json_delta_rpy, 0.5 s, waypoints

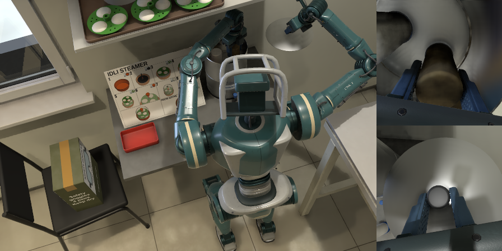R 465 -326 337, 47 19 -86, 37 -93 0, 31. L 523 -91 221, 0 0 -100, 47 -88 0, 52. Base. Camera -614 245 1491, 53 -3 -84, -22 -97 -11

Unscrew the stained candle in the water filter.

{"right": {"position": {"x": -0.3, "y": 0.1, "z": 0.7}, "rotation": {"roll": 0.0, "pitch": -0.1, "yaw": 0.1}, "grip": 0.00}, "left": {"position": {"x": 0.9, "y": 0.0, "z": 0.5}, "rotation": {"roll": 0.1, "pitch": 0.0, "yaw": 17.5}, "grip": 0.36}, "base": {"forward": -0.2, "left": 0.1, "turn_left": 0.0}}
